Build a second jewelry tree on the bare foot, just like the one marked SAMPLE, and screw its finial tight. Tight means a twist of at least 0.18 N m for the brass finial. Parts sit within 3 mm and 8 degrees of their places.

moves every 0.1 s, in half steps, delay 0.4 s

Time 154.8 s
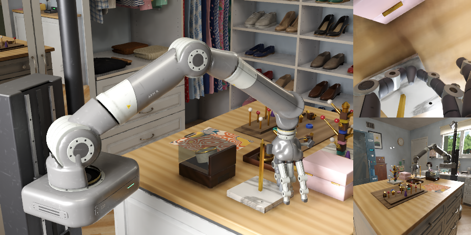C520 R588694618501600501521501402021t500475676i530594676m500520678r470594676e508576583

Rt500498500
Ri500518488r500518488
hold
Ri500509493r500509493
hold
Ri500502498r500502498
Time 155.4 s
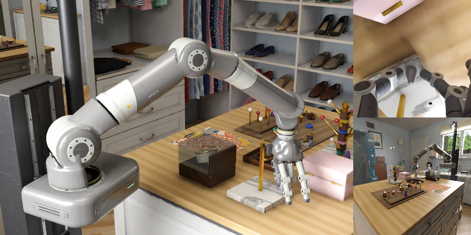C520 R588694618501600501521501402033t500470676i530613666m500527678r470613666e508576583

hold
R500498500
R500484500i500503497r500503497
R500466498500502500500
R502442492500506500500
R508422482500510500500
R516408470500514502500
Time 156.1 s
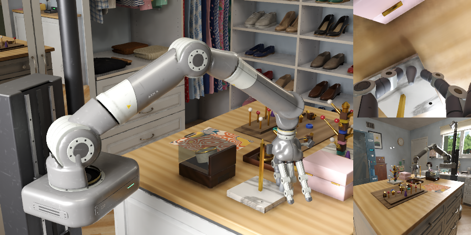C520 R588693618500600501521501402033t500470676i530622659m500527678r470622659e508575583

R522404460500516502500
R524404456498516502500
R524404456498516502500t500496500m500505500
R520412462498514502500
R518424468500512502500t500496500
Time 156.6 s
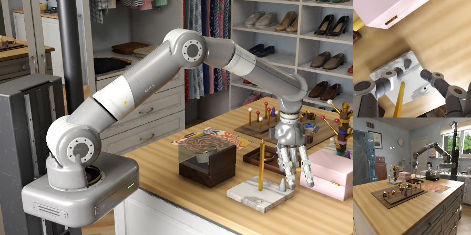C520 R591671612501600501511501401033t500470676i530622659m500527678r470622659e504566579

R512446480
R506466488498504500500
R502486494498502500500
hold
R500500500
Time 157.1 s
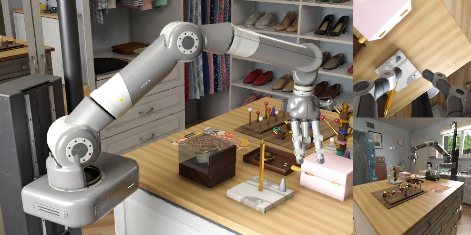C520 R596650603500600501499501400041t500467676i530622659m500531678r470622659e503562574

hold
hold
B495500496
B485500491
B475500485
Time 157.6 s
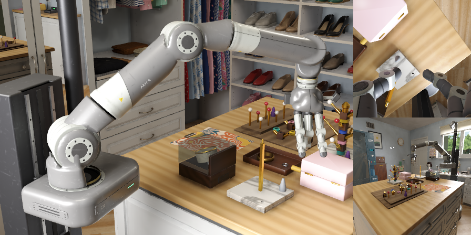C520 R597647602500600500498500400042t500466676i530622659m500532678r470622659e503562574

B466501479
R498498498 B457501473
B449501469
B443502465
B438502461
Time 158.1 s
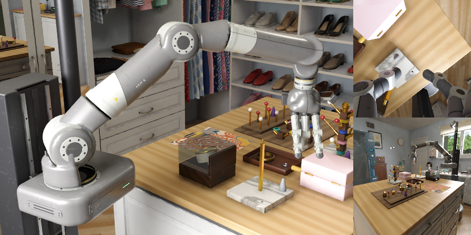C520 R590647600500600500494500400042t500466676i530622659m500532678r470622659e495562576

B435502461
R500500500 B434502460
B434503459
B435503460
B439502464
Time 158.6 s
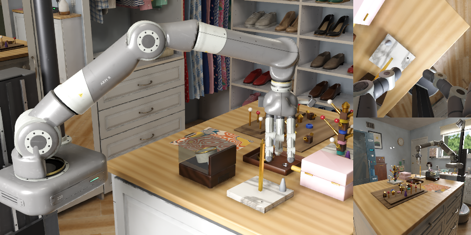C520 R568647593500600500481500402042t500466676i530622659m500532678r470622659e471562582

B444502467
B450502469
B458501475
R500500500 B466501481
B476501486
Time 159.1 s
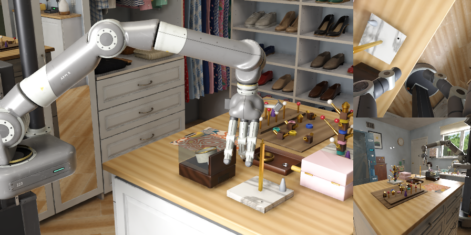C520 R544647589500600500466500406042t500466676i530622659m500532678r470622659e446562593

R502500500 B487500492
B495500497
B496500495
B491500488
B485501481
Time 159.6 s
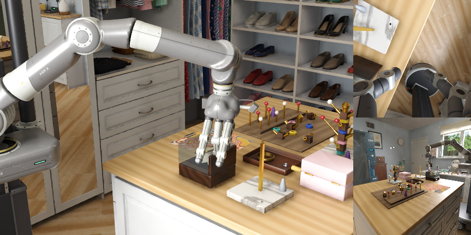C520 R532647589500600500460500408042t500466676i530622659m500532678r470622659e435562600

B479501476
R498500498 B473501472
B468501466
R498498500 B463502459
B458502453
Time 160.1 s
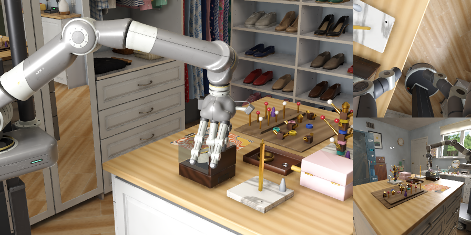C520 R528647585500600500456500410042t500466676i530622659m500532678r470622659e430562600

B454502450
R500500502 B450503444
R498500500500502500500 B445503438
B442504436
B439504432
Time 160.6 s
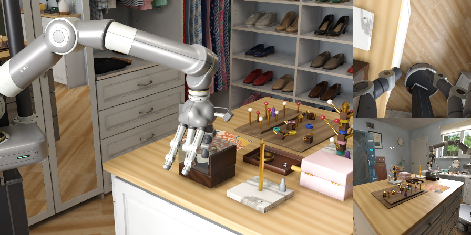C520 R508647573500600500441500420042t500466676i530622659m500532678r470622659e416562605

R500498500 B436504429
B433505425
B431505422
R498500498 B429505422
B429506420
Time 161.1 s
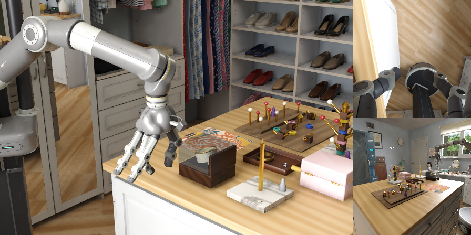C520 R479647562500600500423500436042t500466676i530622659m500532678r470622659e395562616

B428506419
B427506420
B428506420
B429506421
B430506423
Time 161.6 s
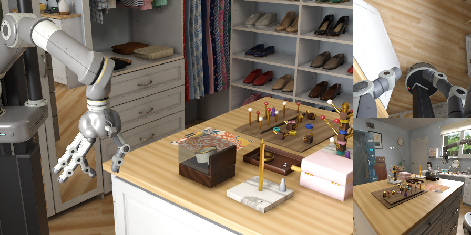C520 R439647558500600500407500462042t500466676i530622659m500532678r470622659e375562636

B431506424
B433505427
B436505431
B439505433
B442504438
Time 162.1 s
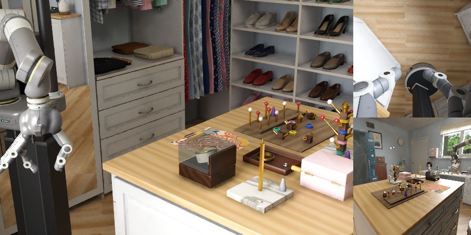C520 R398647568500600500400500493042t500466676i530622659m500532678r470622659e361562661

B445504443
R504500500 B449503446
B454503452
B458502457
B463502463
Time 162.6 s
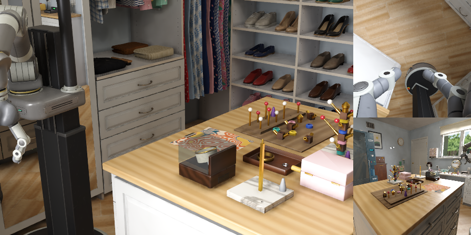C520 R365647588500600500403500523042t500466676i530622659m500532678r470622659e357562685

R504500500 B468501468
B473501475
B479501481
B484500486
R500500498500498500500 B490500491
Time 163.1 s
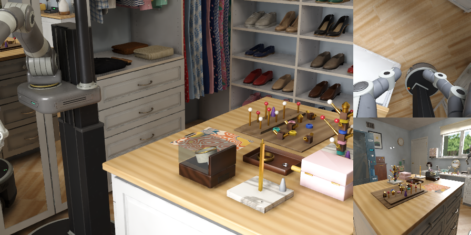C520 R349647603500600500408500539042t500466676i530622659m500532678r470622659e358562701

R502500500 B495500495
B496500502
B489500511
B479500525
B469499540
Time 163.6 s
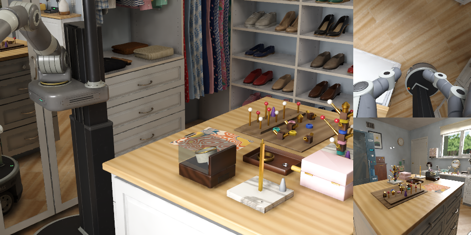C520 R346647610500600500410500543042t500466676i530622659m500532678r470622659e360562707

R510498502 B460498554
B452497563
R504498502 B446496571
B442495575
B439495578
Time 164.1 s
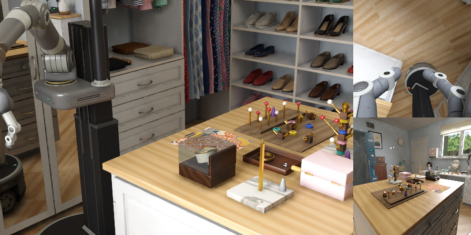C520 R369647615501600500407501536042t500466676i530622659m500532678r470622659e379562714

B437494578
B437494577
B439495572
B443495566
B449496560
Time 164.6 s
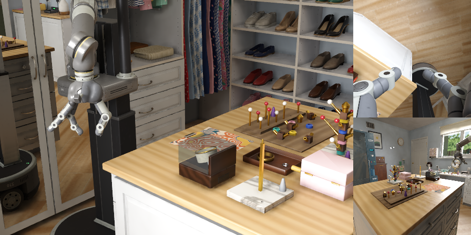C520 R440647641500600500401500510042t500466676i530622659m500532678r470622659e424563740

B456497551
R496500498 B465497540
R494500496 B473498530
R496500496 B483498517
R492500494
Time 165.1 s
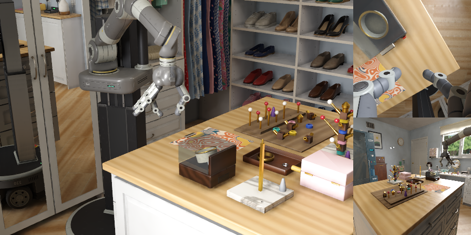C520 R504647689500600500402500482042t500466676i530622659m500532678r470622659e458563774

hold
hold
hold
hold
R500500500
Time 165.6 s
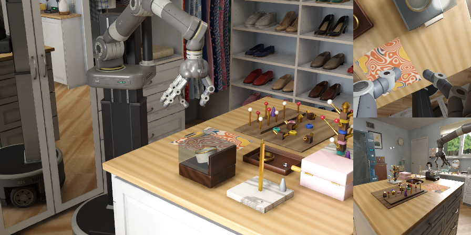C520 R515647701500600500403499476043t500466676i530622659m500532678r470622659e464562784

hold
hold
hold
B502500503
B508500512
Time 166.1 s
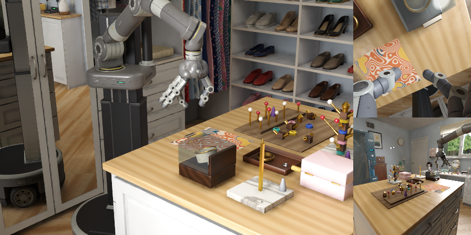C520 R515647701500600500403500476043t500466676i530622659m500532678r470622659e464562784

B516500527
R500502498 B524501544
R504502500 B531502559
R506500502 B537503569
R502500502 B541504575
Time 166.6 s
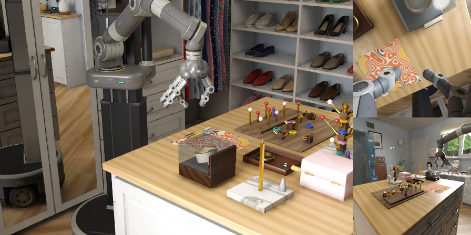C520 R518647700500600500404500473043t500466676i530622659m500532678r470622659e465562782

B544504579
B545505579
B545505578
B543504571
B539504563
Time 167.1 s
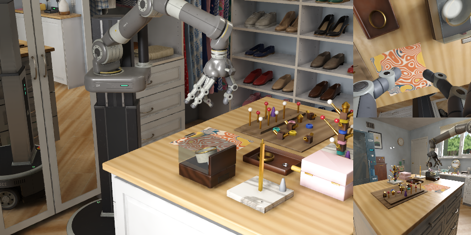C520 R547647707500600500411500454043t500466676i530622659m500532678r470622659e480562775

B533503555
R500498502 B526503542
B519502529
R498498498 B511502515
R496500494
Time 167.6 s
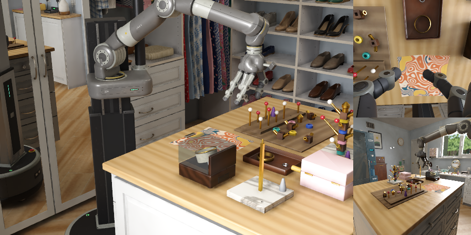C520 R583647725500600500428500430043t500466676i530622659m500532678r470622659e497563771

R496498498
R498498502
hold
hold
hold
